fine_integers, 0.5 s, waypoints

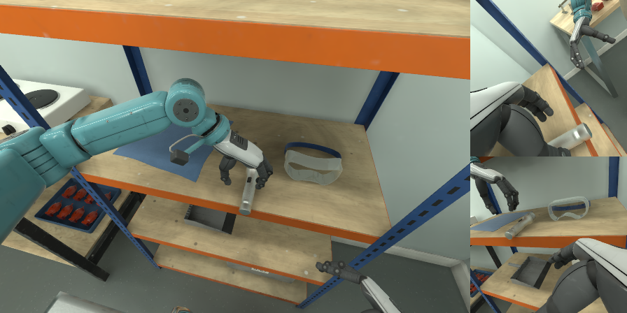R 245 -134 946, -5 80 -60, 100 5 -2, 96, tips 15 -12 123, 21 106 124, 4 106 125. L 412 71 1045, -1 0 -100, -16 99 0, 55, tips 15 -12 124, 21 -82 126, 4 -83 125. Camera 121 19 1444, 67 16 -73, 24 -97 0
24498,-13355,94601,-16191,-16867,-7937,9600,1506,-1207,12306,2119,10569,12423,408,10638,12531,41244,7063,104544,2518,-31247,-31,5548,1527,-1187,12439,2108,-8199,12553,425,-8273,12509

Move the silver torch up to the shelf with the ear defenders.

24524,-13380,94510,-16169,-16880,-7910,9600,1500,-1198,12309,2123,10560,12426,403,10630,12534,46813,5332,103544,323,-31414,-82,5601,1538,-1132,12440,2104,-8211,12553,424,-8262,12506
